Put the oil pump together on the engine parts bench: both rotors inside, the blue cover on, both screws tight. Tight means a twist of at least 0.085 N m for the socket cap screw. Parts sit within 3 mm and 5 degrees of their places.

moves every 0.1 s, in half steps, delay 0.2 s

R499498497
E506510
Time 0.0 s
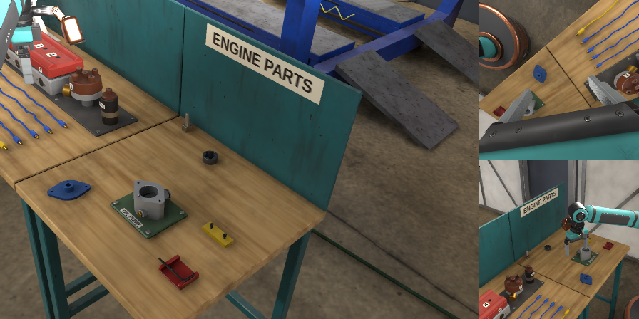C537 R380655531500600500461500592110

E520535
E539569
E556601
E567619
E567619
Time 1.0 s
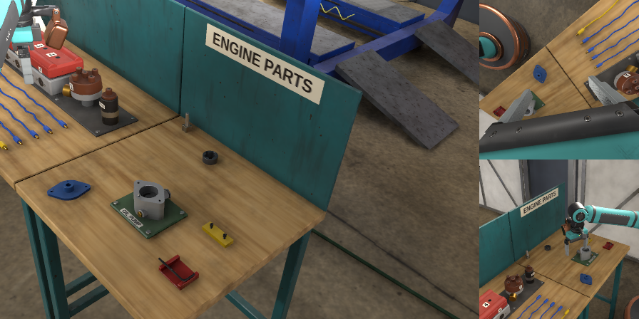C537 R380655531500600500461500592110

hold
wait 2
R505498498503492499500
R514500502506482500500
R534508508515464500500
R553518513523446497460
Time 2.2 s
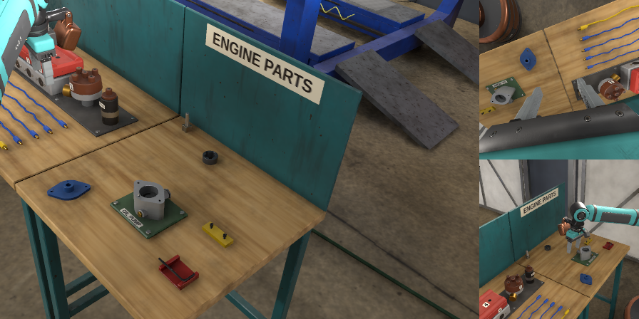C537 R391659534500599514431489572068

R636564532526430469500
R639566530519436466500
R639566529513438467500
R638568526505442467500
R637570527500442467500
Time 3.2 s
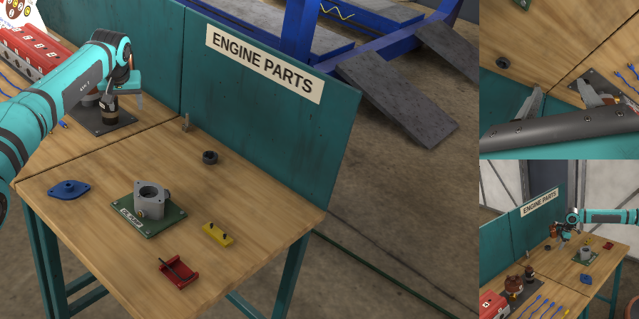C537 R442685547508593536402514488068

R634574518472438483500
R633574517466434487500
R630574518464432491500
R629574517464430497500
R625574516466434501500
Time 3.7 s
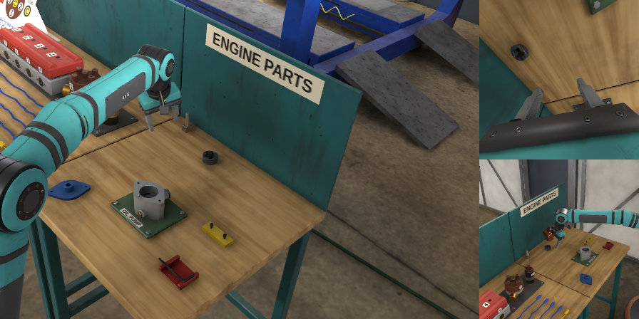C537 R468700551508597524417520448068

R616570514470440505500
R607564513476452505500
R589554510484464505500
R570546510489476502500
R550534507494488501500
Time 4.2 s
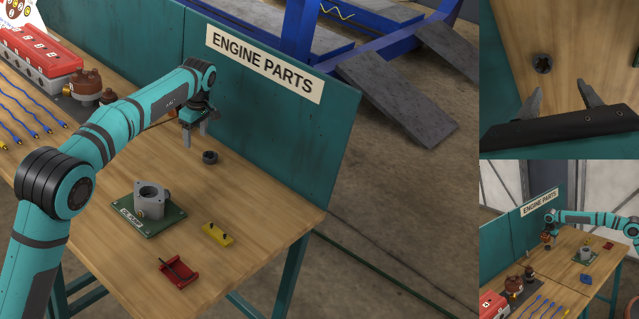C537 R492714555502600505447505415068

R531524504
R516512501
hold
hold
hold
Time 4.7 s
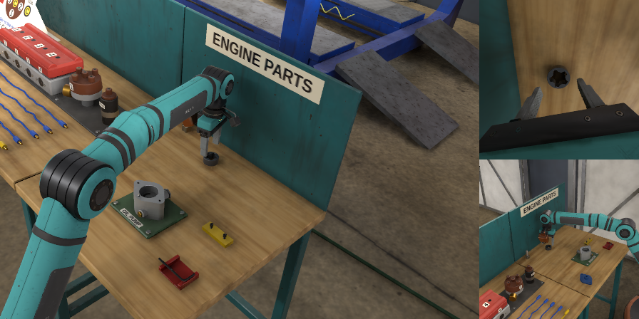C537 R502721557500600500456500410068

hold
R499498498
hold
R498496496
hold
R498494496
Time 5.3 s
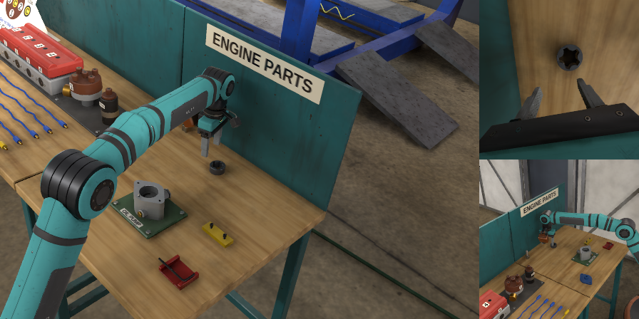C537 R502722557500600500456500410068

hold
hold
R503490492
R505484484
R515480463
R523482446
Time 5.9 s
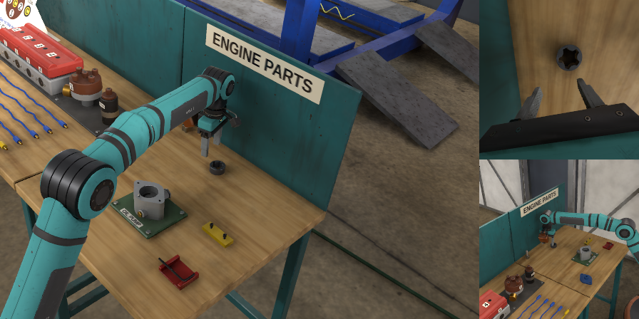C537 R502721557500600500456500410068

R527492437
R525502443
R517512458
R512514474
R505510484
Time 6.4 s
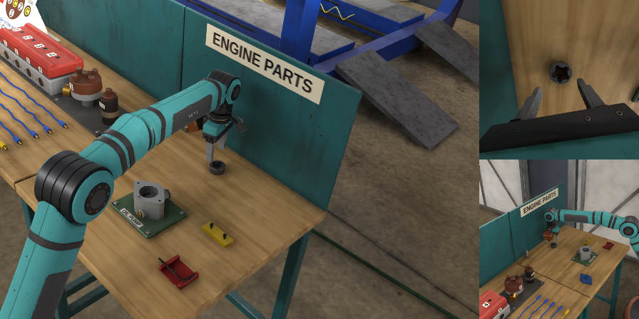C537 R507720547500600500456500410068

hold
hold
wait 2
R500502500
R503510501
R504522503
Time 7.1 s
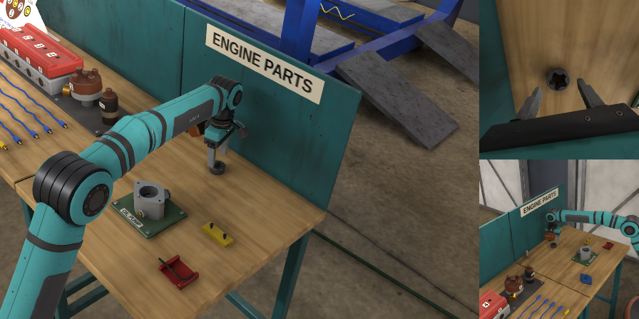C537 R508722545500600500456500410068

R505532502
R503530501
R502524499
hold
hold
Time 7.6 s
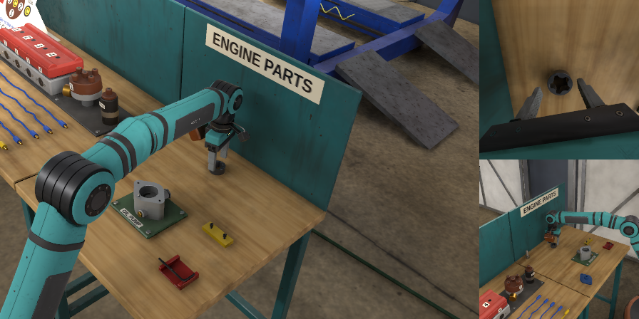C537 R508727546500600500455500410068

hold
R498498496500500500460
R498498496500500500460
R498496496500500500460
R499496498500500500460
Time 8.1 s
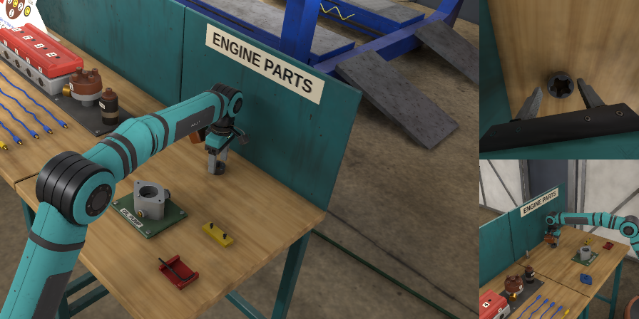C537 R509729546500600500456500410067

R499496498500500500490
R499496498500500500490
R499496498500500500490
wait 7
R498494496
hold
hold
R499488498
R499480498
R499462498
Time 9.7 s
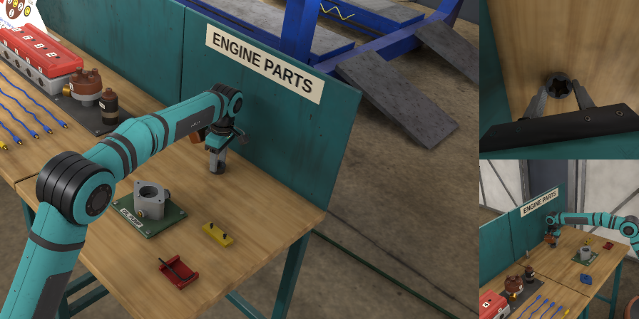C537 R509728546500600499455500410050

R499450498
R499446498
R498456496
R499470498
hold
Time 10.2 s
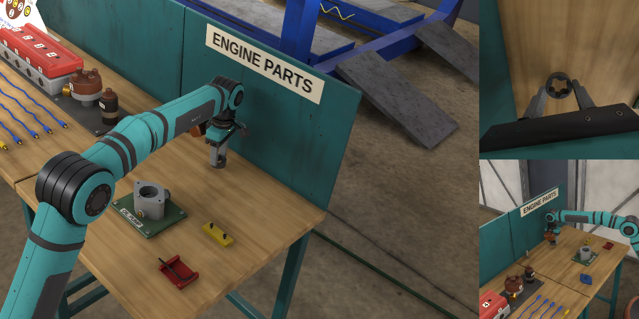C537 R509722546500600500456500410050

hold
hold
hold
R494488492507498496500
R488482484516494492500
R473470469529488481500
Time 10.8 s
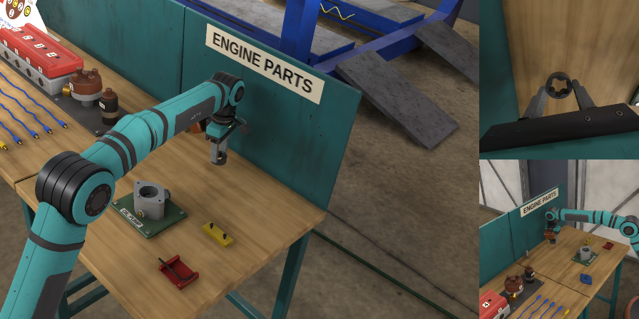C537 R509719546500600500456500410050

R458462454542484473500
R438452434547480467500
R424448416545478469500
R412448400531476475500
R405452390515476484500
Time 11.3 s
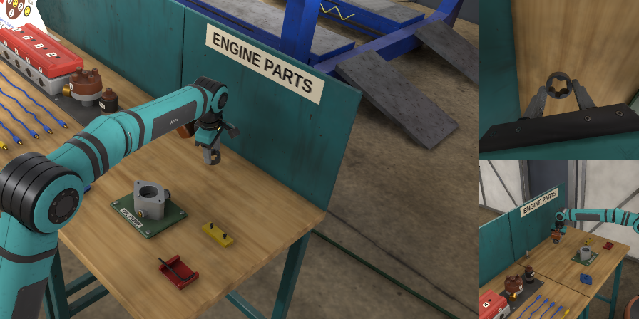C537 R502714539513597521465524409050

R400458385498478494500
R396462382484478502500
R394468378468478512500
R394474375457476517500
R401482380453478521500
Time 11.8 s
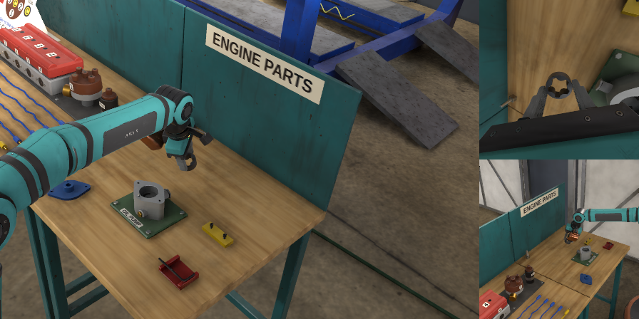C537 R484706518517594529482532407050

R410490390455480521500
R426502408464484519500
R441514430475488513500
R462520453485492509500
R478520471492496505500
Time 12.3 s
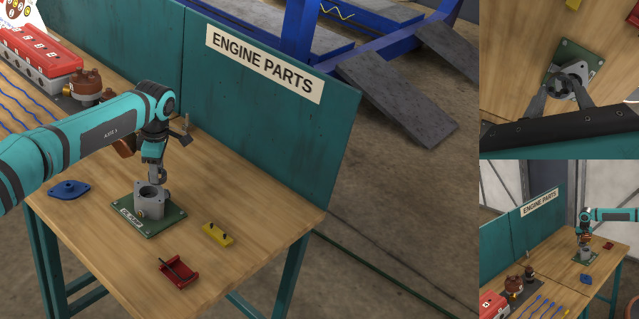C537 R466705498503600505493505400050

hold
hold
R498500496
R498498498
hold
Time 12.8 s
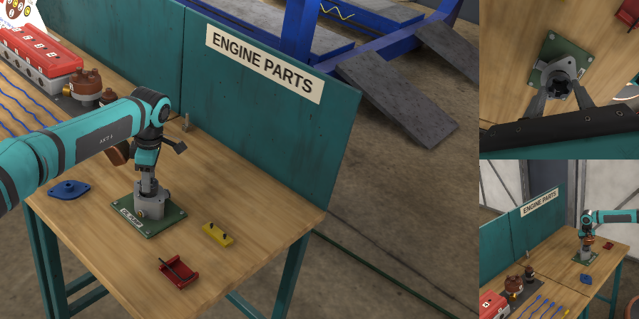C537 R463708493500600500495500400050

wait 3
R500498498
R500502498
R500508498
R500512498500502500500
R500516498
R498518498
R498518496
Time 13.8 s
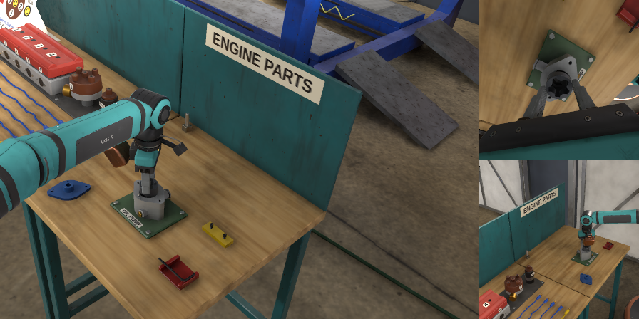C537 R463710493500600500495500400050

R498516496
R502514498
R502512498
hold
hold
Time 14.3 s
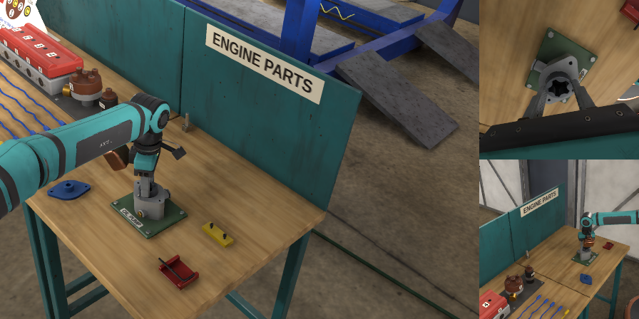C537 R462712493500600500494500400050

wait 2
R502502498
R502494498
R502482498
R502472498
R500466496
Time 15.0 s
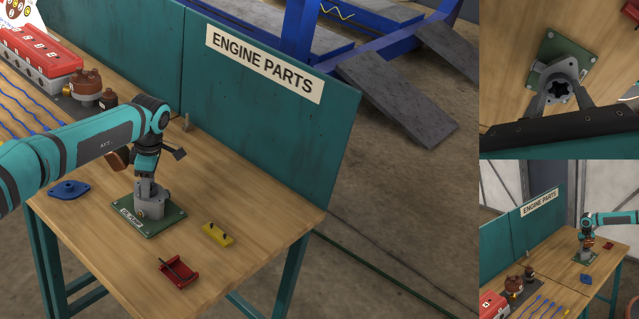C537 R463713493500600500494500400050

R500468496
R498480496
hold
hold
hold
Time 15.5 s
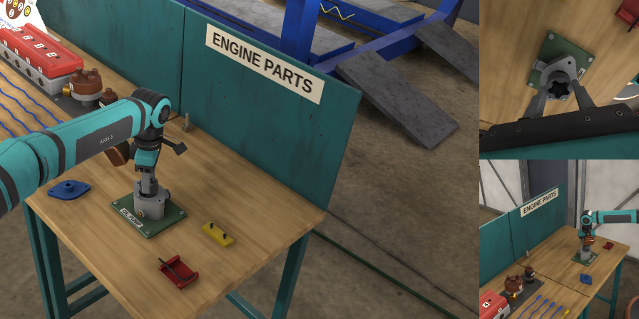C537 R463709493500600500494500400050

R500498498500500508500
R500498498503500516500
R500500498503500520500
R500500498503500520500
hold
R500498498500500508500
